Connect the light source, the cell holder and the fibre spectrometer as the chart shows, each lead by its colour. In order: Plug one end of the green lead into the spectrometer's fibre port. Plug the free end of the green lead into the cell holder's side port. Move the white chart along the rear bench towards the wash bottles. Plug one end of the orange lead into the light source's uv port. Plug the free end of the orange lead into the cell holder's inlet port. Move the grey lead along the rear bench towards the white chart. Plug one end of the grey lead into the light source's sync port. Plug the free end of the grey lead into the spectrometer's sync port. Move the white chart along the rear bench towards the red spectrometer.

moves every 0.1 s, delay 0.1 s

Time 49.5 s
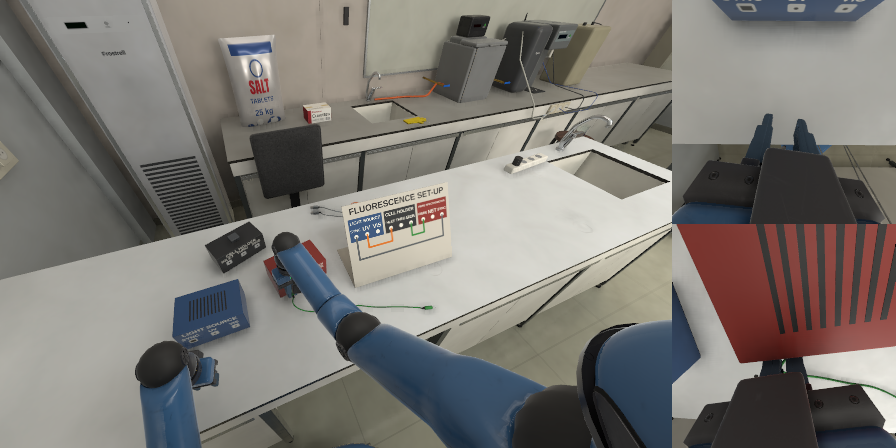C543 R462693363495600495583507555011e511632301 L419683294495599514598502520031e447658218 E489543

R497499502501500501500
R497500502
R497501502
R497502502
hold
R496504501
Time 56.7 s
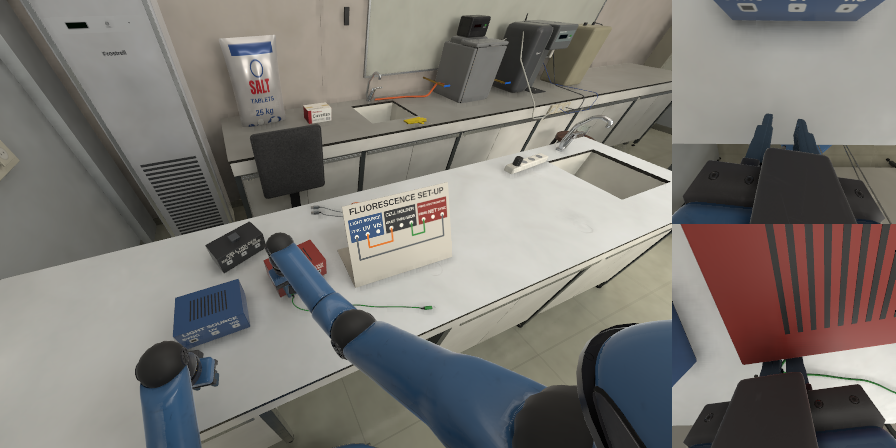C543 R462692363502600498583499556011e509630301 L419683294495599514598502520031e447658218 E489543

R496499505
R496499507
R495499508
R494499510
R493499511502500501500
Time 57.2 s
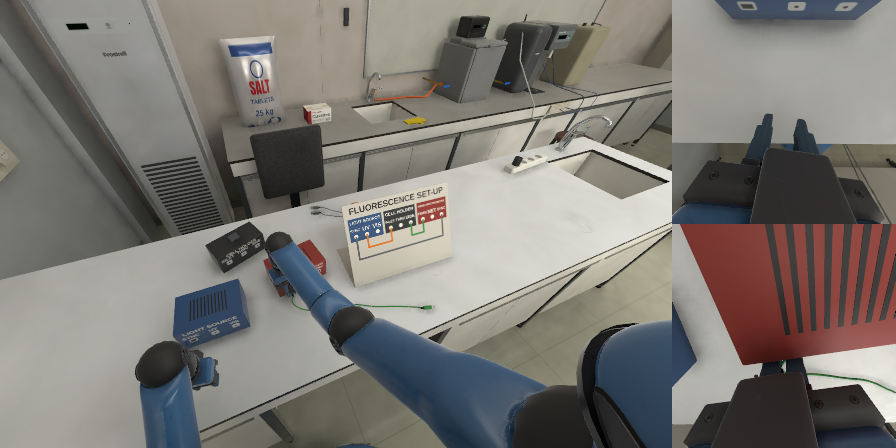C543 R461692364503600497583500556011e508628304 L419683295495599514598502520031e447658219 E489543

R499501501501500500500
hold
hold
hold
hold
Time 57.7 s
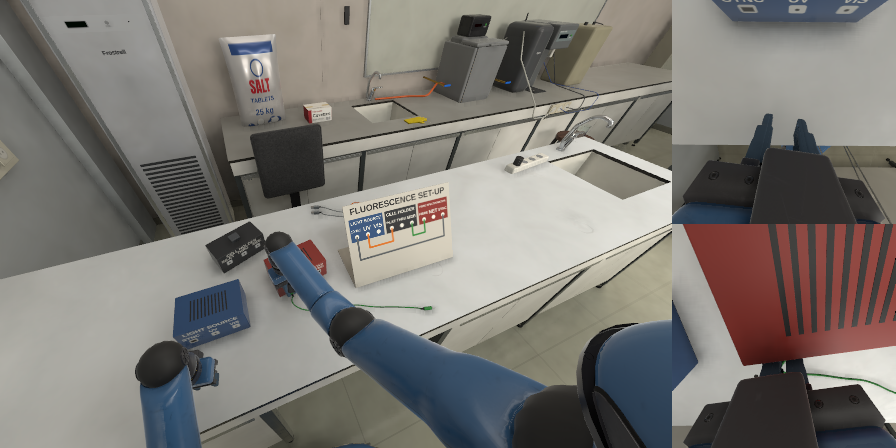C543 R461692363503600498583499556011e508629302 L419683294495599514598502520031e447658218 E489543

hold
R500500501501500501500
R499500502
R498500503
R498500504
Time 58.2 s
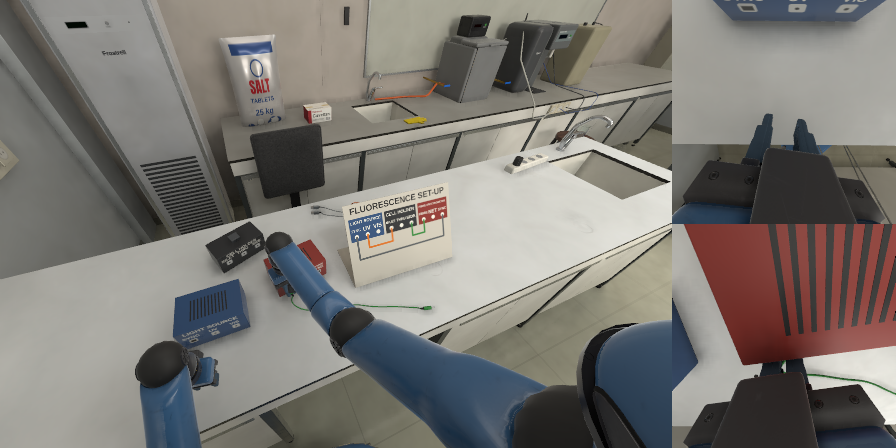C543 R461692364502600498583499556011e508629302 L419683294495599514598502520031e447658218 E489543

R497500506
R497500507
R496500508
R495500510
R499501502501500500500
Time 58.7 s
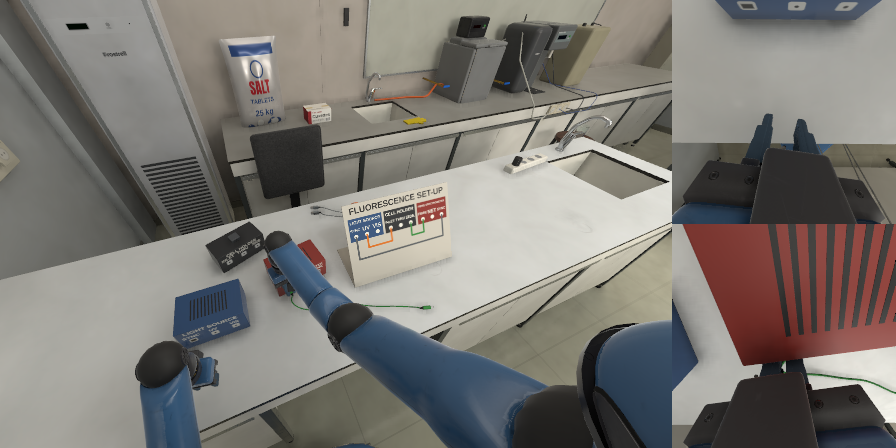C543 R460692365503600497583499556011e507626305 L419683295495599514598502520031e447658219 E489543

hold
R499501502501500501500
hold
hold
hold
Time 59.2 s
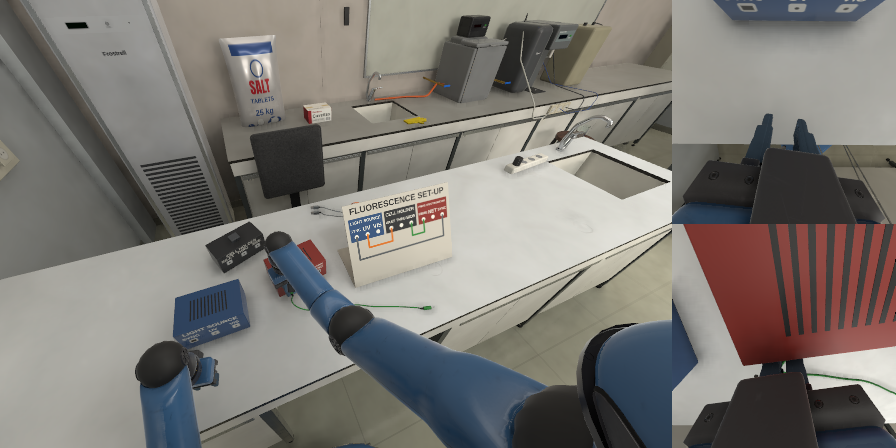C543 R461692364502600498583499556011e508628303 L419683294495599514598502520031e447658219 E489543

R499500503
R499500503500501500500
R499500503500502499500
R498499502499502499500
R498499503499502499500
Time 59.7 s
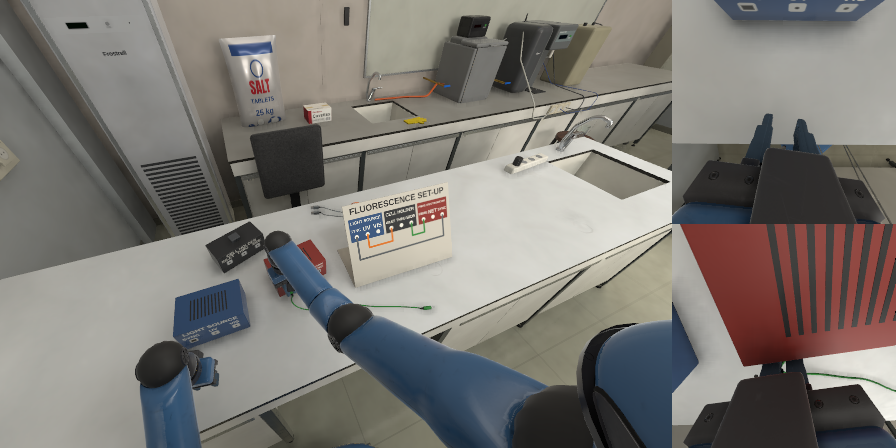C543 R461692364504600496584499554011e507627304 L419683294495599514598502520031e447658218 E489543

R497499504499501500500
R496500505
R495500507
R495500508
R494500509
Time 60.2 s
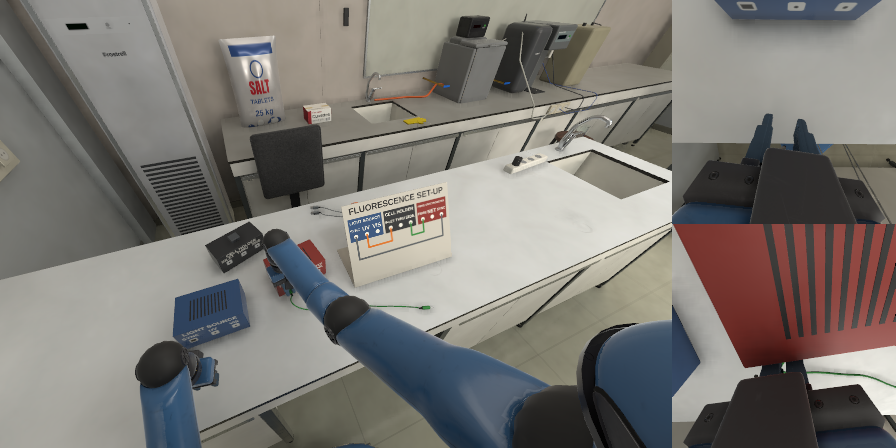C543 R460692365505600493584499554011e505623307 L419683295495599514598502520031e447658219 E489543

R493500510
R499501502501500501500
hold
hold
hold
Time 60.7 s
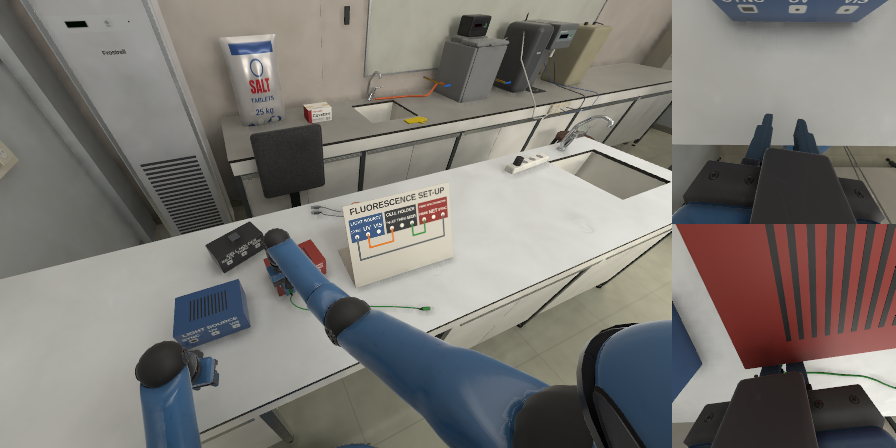C543 R461692364505600494584500554011e507624304 L419684294495599514598502520031e448658218 E489543

hold
hold
R500500500501500500514
R500499500501500500508
hold
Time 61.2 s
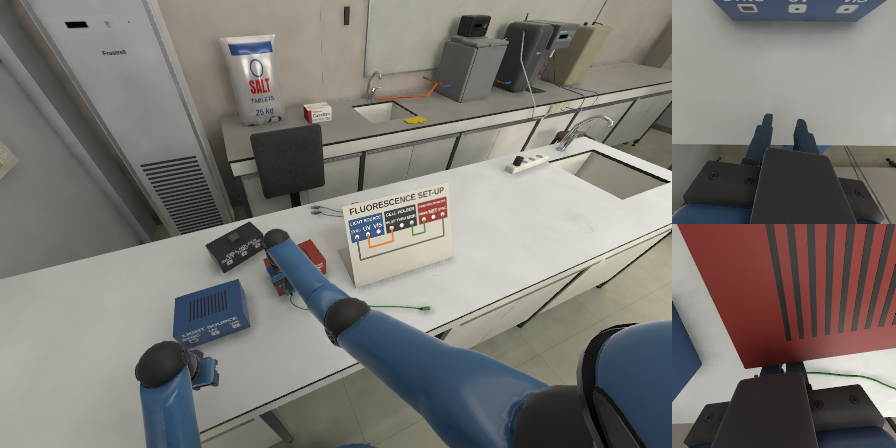C543 R460692364504600495584499554018e506624304 L419683294495599514598502520031e448658218 E489543

hold
R500501499501500501500
R500501499503500502500
R501502499504500503500
R501502499504500503500
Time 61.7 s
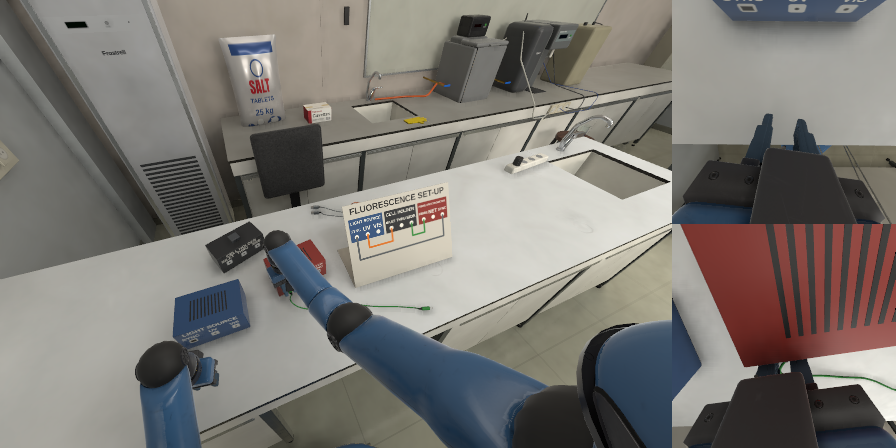C543 R460692364502600498584499554019e508628302 L419683294495599514598502520031e448658218 E489543

R501502499504500503500
R500501500504500503500
R500501500503500502500
hold
hold
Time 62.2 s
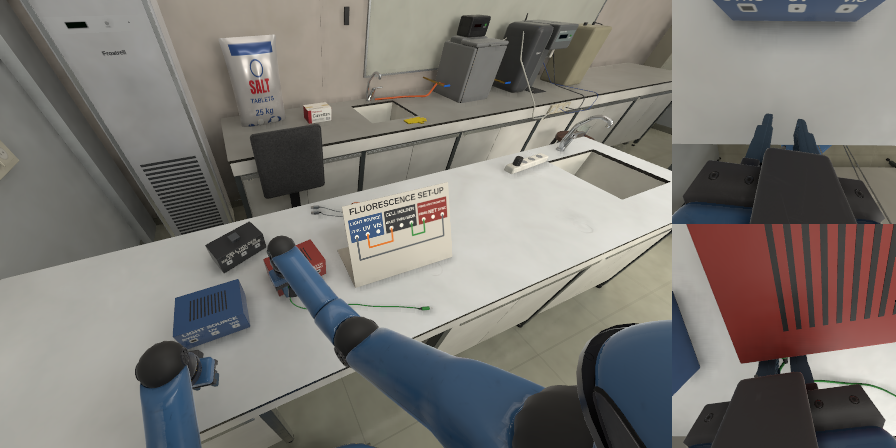C543 R461693364498600504584500554019e511633298 L419683294495599514598502520031e448658218 E489543

R500499500500500500481
hold
hold
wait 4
R501500500499500499500
R501500500498501498500
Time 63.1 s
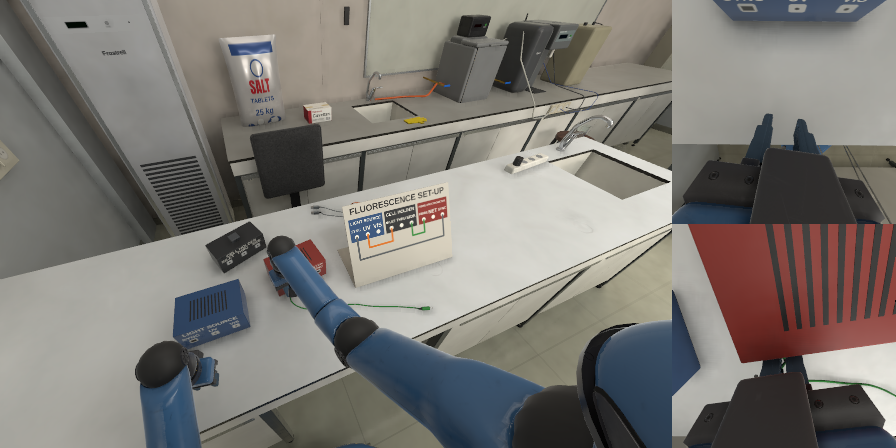C543 R461693364498600504584500554011e511633299 L419683294495599514598502520031e448658218 E489543

R501500500497501498500
R501500500497500498500
hold
hold
hold
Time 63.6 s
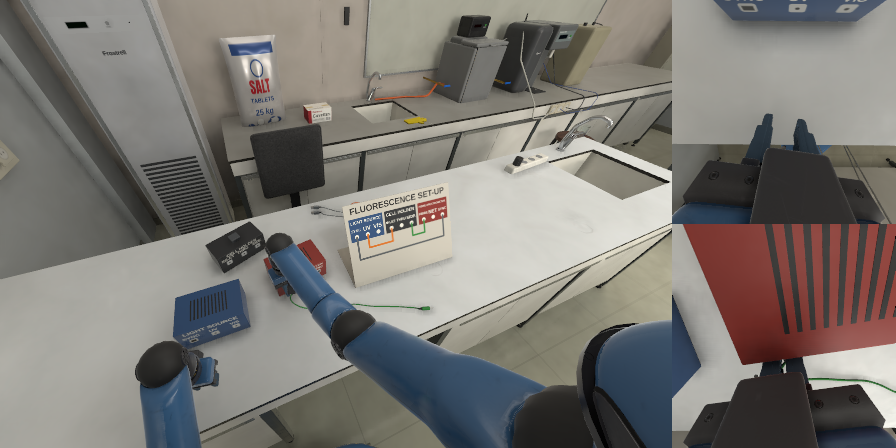C543 R461693364500600500585500553011e509630301 L419683294495599514598502520031e448658218 E489543

R501501499
R501501499501501500500
R500501501
R499501502
R498501503
R498501505
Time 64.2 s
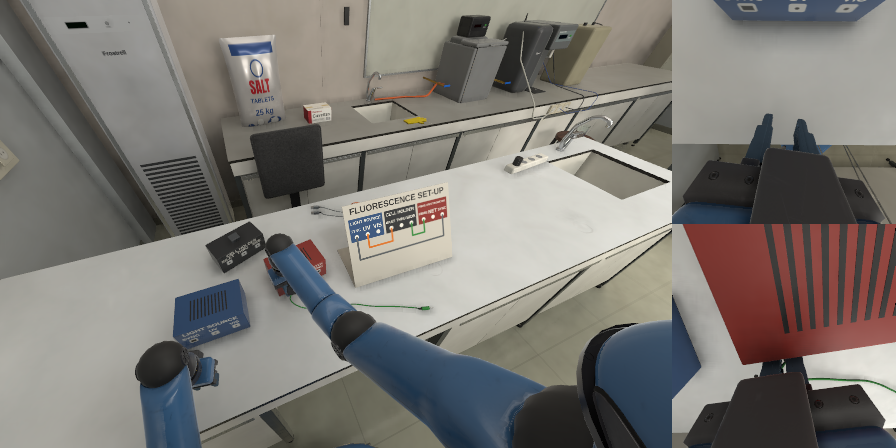C543 R460693364500600501585499553011e509630301 L419683294495599514598502520031e447658219 E489543

R497501506
R496501507
hold
R497501506501500501500
hold
